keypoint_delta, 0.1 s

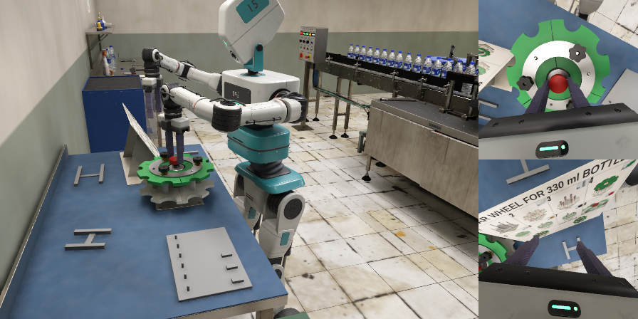R -387 441 1684, 0 100 0, 15 0 99, 98. L -240 529 1331, 0 100 0, 74 0 -67, 46. Base. Camera 699, 0 37 93, 100 -1 0

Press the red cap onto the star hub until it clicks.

R500500500 L500510499493501507508501494 B500500500
